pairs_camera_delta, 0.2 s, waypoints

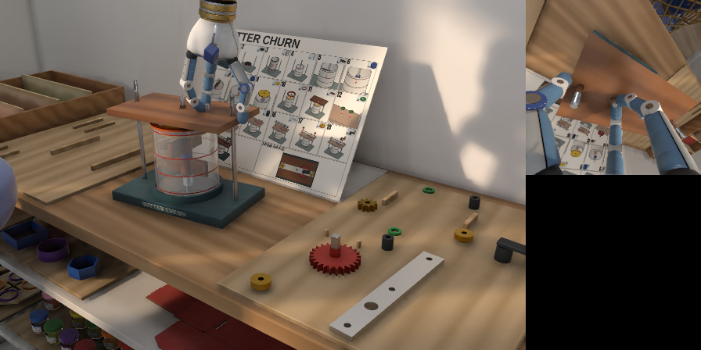R -96 -122 1005, -15 88 45, -87 -33 37, 48, tips 0 -71 145, 6 9 146, -9 10 147. Base. Camera 475, -1 -92 -39

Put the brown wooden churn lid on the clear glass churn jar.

position x=+0 y=+4 z=+2 rotation rx=+0.1 ry=-0.1 rz=+0.2 grip=-15 thumb thumb_x=+0 thumb_y=+27 thumb_z=+2 index index_x=-24 index_y=-14 index_z=-18 middle middle_x=+22 middle_y=-18 middle_z=-18 | base forward=+0 left=+1 turn_left=+0.0
